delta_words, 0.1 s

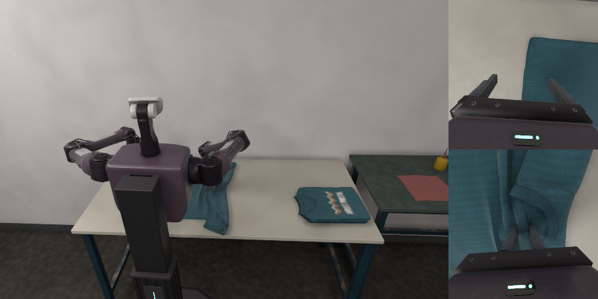R -109 1099 1426, 3 100 0, 100 -3 -7, 26. L -524 981 1531, 3 93 37, 100 0 -9, 110. Base. Camera 1123, -1 50 87, 100 3 0

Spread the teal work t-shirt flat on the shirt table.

R up 2 L right 0 tipaway 0
